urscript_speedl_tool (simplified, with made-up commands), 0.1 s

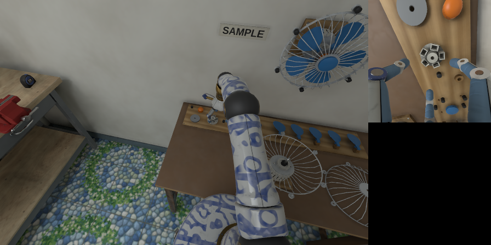R 190 724 621, 2 100 0, 86 -1 51, 92, tips 0 -54 146, 47 27 147, -47 27 146. Base. Camera 1548, 0 78 62, 100 0 0

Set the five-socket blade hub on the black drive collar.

speedl(in_tool([0.070, -0.038, 0.039, 0.00, 0.00, 0.00]), a=5)
rq_move(89)
set_thumb([0.000, 0.000, 0.000])
set_index([0.000, 0.000, 0.000])
set_middle([0.000, 0.000, 0.000])
set_base([0.000, 0.000, 0.00])
